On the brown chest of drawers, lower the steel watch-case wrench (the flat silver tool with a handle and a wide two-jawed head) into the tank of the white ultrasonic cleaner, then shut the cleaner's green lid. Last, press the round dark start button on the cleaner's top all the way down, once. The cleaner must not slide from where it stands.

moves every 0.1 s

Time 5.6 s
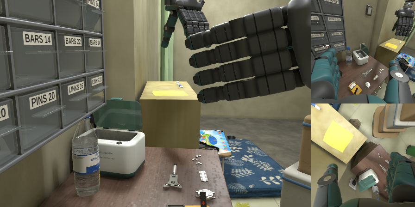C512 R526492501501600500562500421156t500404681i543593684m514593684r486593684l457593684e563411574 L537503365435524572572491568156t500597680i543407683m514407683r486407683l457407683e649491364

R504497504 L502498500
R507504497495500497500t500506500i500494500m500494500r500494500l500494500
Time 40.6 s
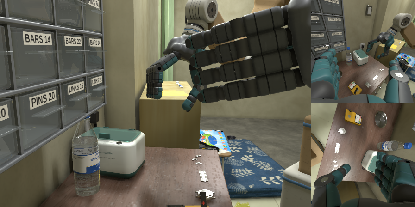C512 R512531433467591476409462482079t500446680i543551684m514551684r486551684l457551684e585513501 L538503365435524572572490568156t500597680i543407683m514407683r486407683l457407683e649491364

hold
hold
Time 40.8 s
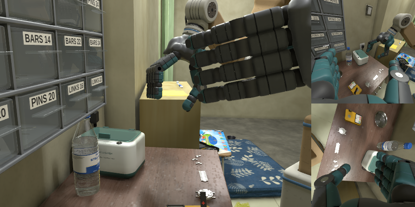C512 R512531433467591476409462482079t500446680i543551684m514551684r486551684l457551684e585513501 L538503365435524572572490568156t500597680i543407683m514407683r486407683l457407683e649491364

hold
hold
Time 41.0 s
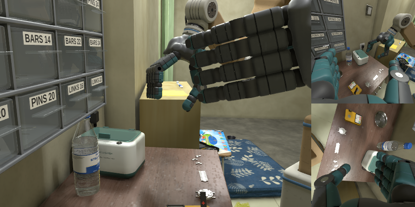C512 R512531433467591476409462482079t500446680i543551684m514551684r486551684l457551684e585513501 L538503365435524572572490568156t500597680i543407683m514407683r486407683l457407683e649491364

done
